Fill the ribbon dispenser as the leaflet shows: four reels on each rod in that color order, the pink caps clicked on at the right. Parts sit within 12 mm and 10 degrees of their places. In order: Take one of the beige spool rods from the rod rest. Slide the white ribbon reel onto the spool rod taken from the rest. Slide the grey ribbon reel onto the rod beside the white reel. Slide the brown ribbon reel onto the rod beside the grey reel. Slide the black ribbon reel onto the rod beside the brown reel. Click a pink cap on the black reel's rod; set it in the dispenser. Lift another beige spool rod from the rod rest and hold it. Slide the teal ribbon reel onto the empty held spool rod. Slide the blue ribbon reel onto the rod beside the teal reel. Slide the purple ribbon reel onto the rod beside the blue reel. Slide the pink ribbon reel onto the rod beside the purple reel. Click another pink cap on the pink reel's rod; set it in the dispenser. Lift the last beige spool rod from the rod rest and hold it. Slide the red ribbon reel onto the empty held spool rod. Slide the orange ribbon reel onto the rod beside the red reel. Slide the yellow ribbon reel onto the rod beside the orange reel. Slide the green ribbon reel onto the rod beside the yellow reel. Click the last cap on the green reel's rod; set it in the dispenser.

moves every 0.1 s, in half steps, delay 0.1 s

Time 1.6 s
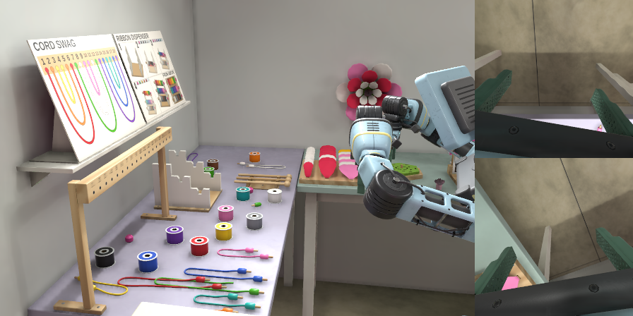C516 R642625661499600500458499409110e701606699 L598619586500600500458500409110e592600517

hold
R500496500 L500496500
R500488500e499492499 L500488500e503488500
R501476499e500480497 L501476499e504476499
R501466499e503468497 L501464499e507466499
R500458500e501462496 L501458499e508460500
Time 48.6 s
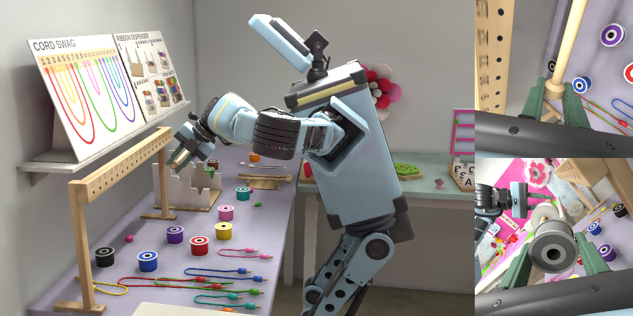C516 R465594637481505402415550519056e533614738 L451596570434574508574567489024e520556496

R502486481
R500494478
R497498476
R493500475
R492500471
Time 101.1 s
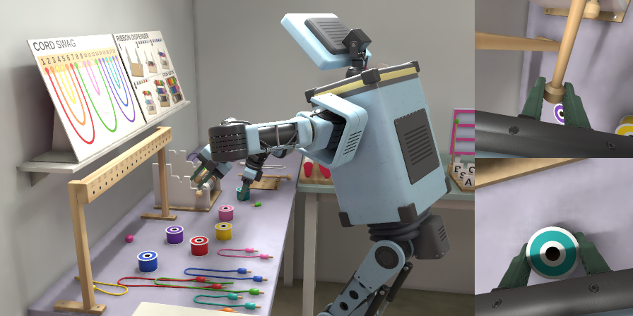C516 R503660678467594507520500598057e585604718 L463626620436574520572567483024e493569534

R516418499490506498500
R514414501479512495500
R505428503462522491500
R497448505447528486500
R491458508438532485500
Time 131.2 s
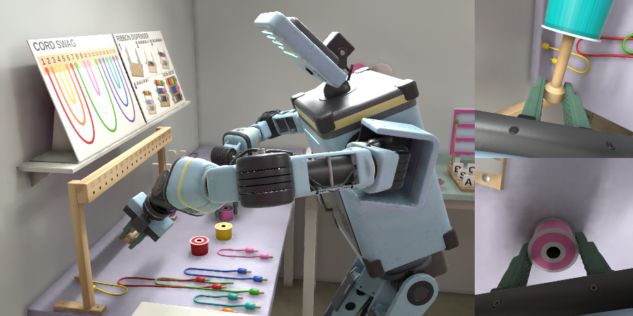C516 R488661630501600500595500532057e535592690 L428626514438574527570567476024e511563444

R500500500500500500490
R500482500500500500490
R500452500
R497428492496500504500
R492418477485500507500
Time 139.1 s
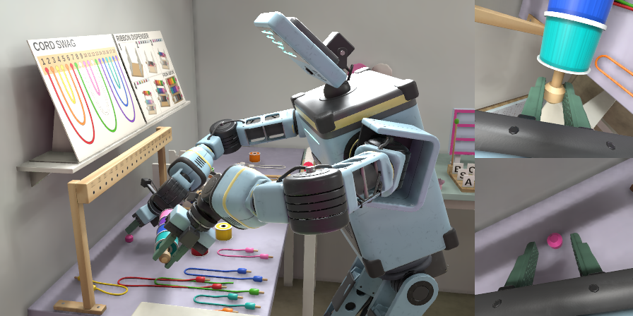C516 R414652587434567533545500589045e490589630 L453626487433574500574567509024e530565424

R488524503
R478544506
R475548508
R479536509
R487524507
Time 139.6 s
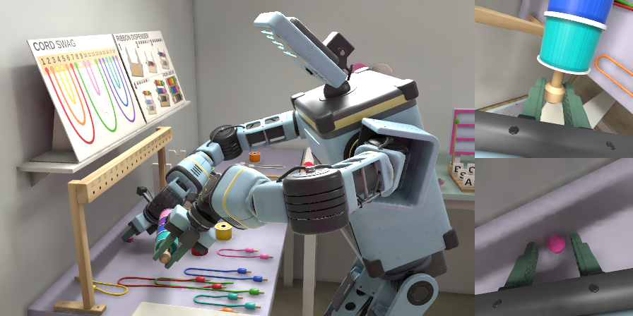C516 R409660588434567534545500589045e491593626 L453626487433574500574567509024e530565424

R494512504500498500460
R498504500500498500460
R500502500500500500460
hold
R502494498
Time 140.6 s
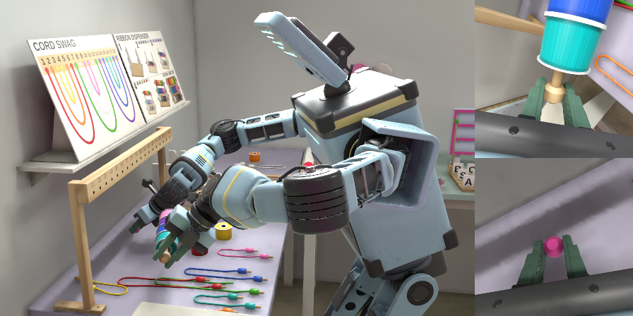C516 R417650585435571529545505589025e490589631 L453626487433574500574567509024e530565424

R585476482438510472500e526496592
R582474480430510469500e536504593
R576466473428510467500e540506585
R565452464426510467500e539508575
R555440460426510467500e538512563
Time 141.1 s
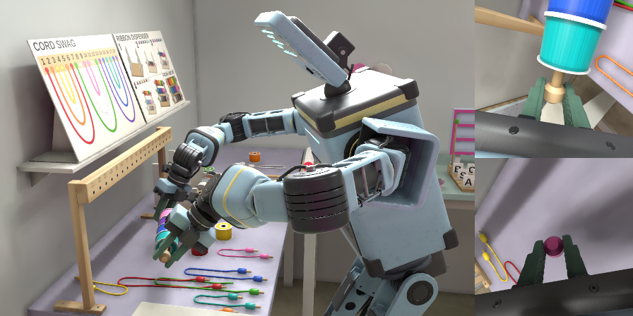C516 R439641579458589484559540570025e497587654 L453626487433574500574567509024e530565424

R545430457426510467500e535514552
R537418454426512469500e533514542
R535414452426512467500
R531410454428510469500
R527424454440508474500
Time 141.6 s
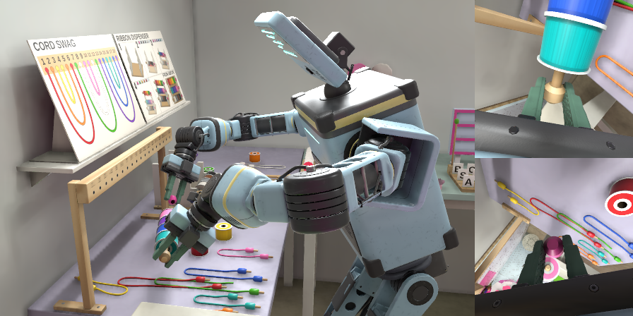C516 R450620567478569431579554530025e506590667 L453626487433574500574567509024e530565424

R521440453455506481500
R517462455475504490500
R511482463490502497500
R506494474
R503498486
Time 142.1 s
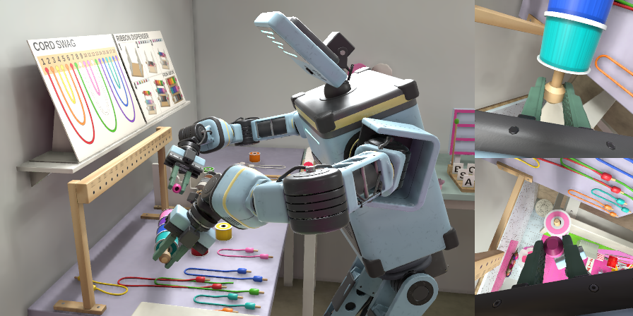C516 R455608556482550415586550512025e508595667 L453626487433574500574567509024e530565424

R502500496
hold
R500500500
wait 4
R500498500
hold
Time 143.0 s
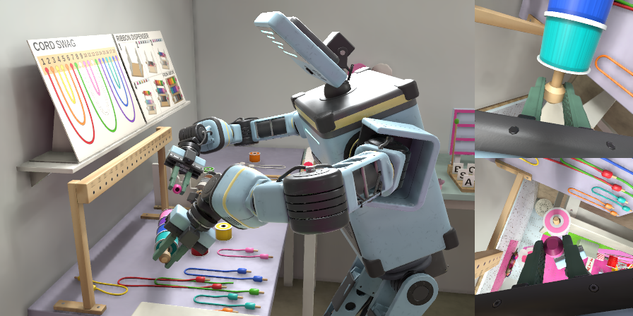C516 R455608555482550415586550512025e507595665 L453626487433574500574567509024e530565424

hold
hold
R496512500506504500500
R492524501512510501500
R488534497516516501500
R487536491518518501500
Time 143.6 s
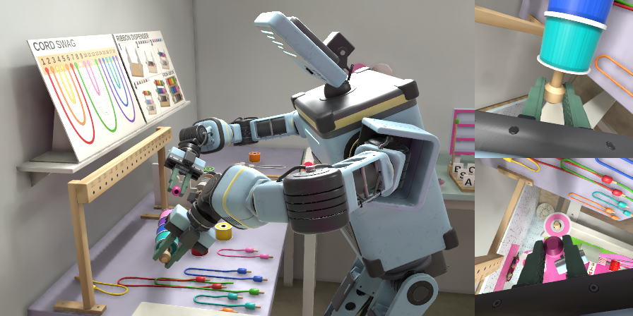C516 R454611555479554418586550511025e506594665 L453626487433574500574567509024e530565424

R489536483520516503500
R490532477518514503500e478492470
R494524470512512501500e476496466
R496518466508508501500e478500464
R498510472
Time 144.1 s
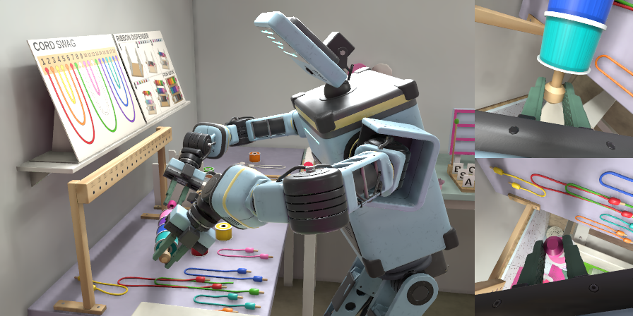C516 R452620550468565431587550506025e501593658 L453626487433574500574567509024e530565424

R499502480
R501502484
R501500486
R503500486
R503500486
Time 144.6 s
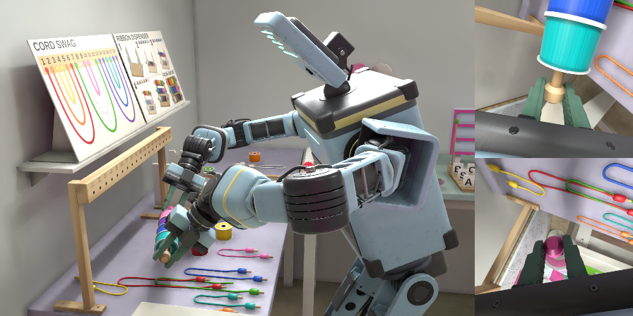C516 R451621544467566432587550506025e498593653 L453626487433574500574567509024e530565424

R501500484
R499500484
R501500482
R501500480
R503498482
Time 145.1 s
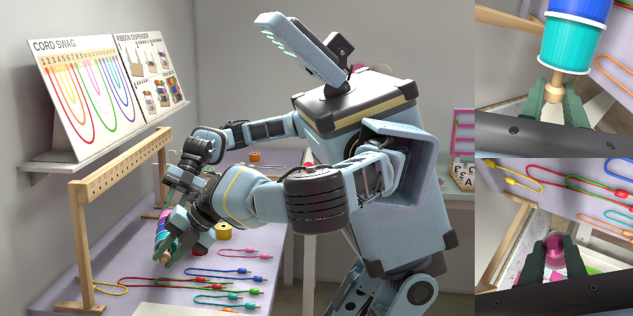C516 R451621540467566433587550506025e497594649 L453626486433574500574567509024e531565424

R503498486
hold
L501498512
R505498488
hold
R505498490
R504498500
R503498508
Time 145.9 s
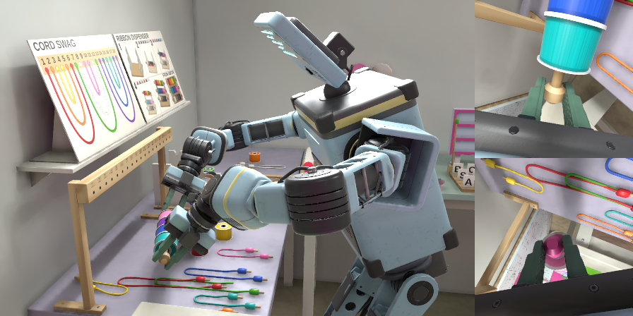C516 R451621539466567434587550506025e496594648 L453626486433574499574567510024e531565423

R501498510
R499498510
hold
hold
hold
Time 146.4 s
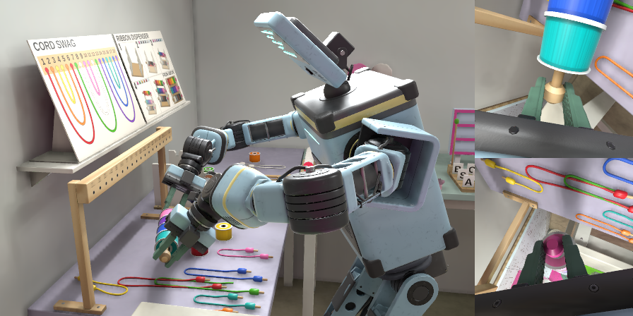C516 R452621541467566432587550507025e497594650 L453626487433574501574567509024e530565424

R498498504500502500517
hold
R500500502500500500500
hold
R499500514
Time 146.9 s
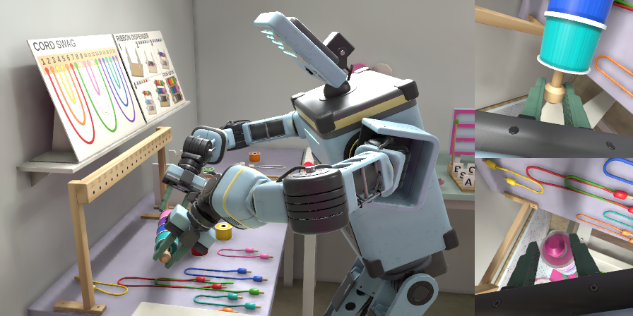C516 R452621542467566433587549506042e498594651 L454626487433574500574567509024e530565424

R497498538e514490533
R498496554
R498496554
R499500538
R501500516
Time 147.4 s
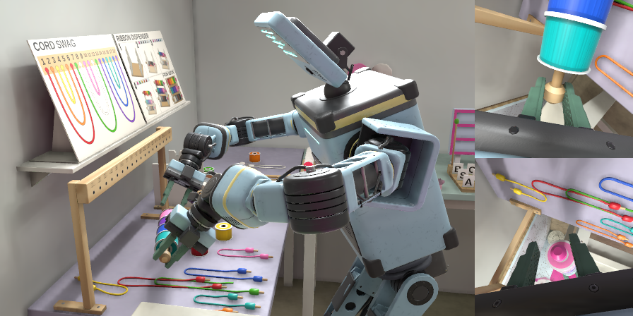C516 R451621553467566433587550506042e501593659 L454626487433574500574567509024e530565424

hold
R500500500
hold
B500499499
B500496495
B500493490
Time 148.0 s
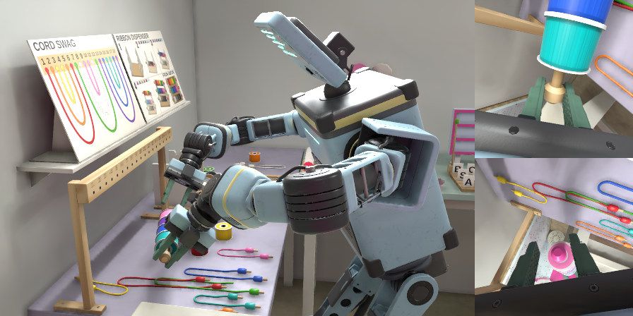C516 R451621554467566433587549506042e503592661 L453626487433574500574567509024e530565424

B499489486
B499485481
B499482476
B499479472
B499476468
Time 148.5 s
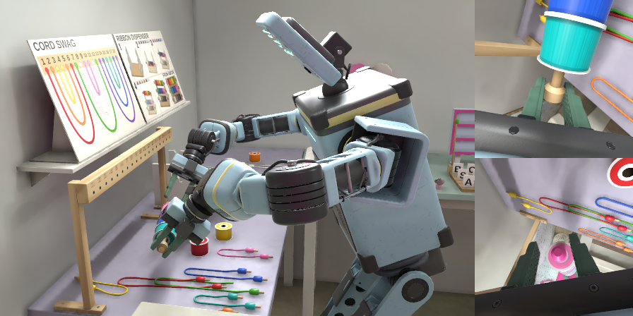C516 R451621571462566435587549500042e512592676 L449626505433574505575567503024e519565438

B499473464
B498471461
B498468458
B498466455
B497464452
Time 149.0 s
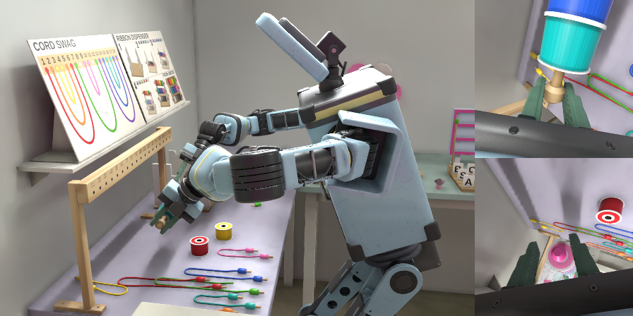C516 R455621602454566441586549489042e527592697 L444626537435574514574567494024e506565460

B497463451
B497463450
B497462449
B497462449
B497462449
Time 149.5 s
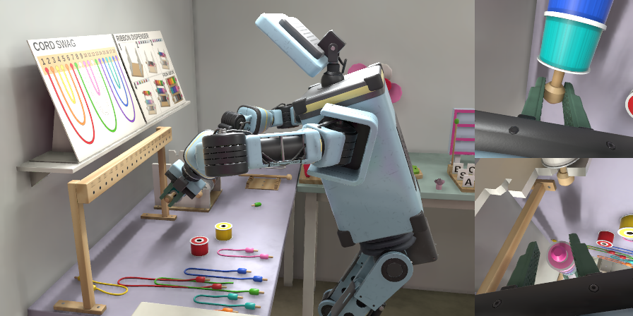C516 R467621647444566450583549473042e556592726 L444626584438574526572567480024e491565497

B498463450
B498463451
B497464453
B497466455
B498469457
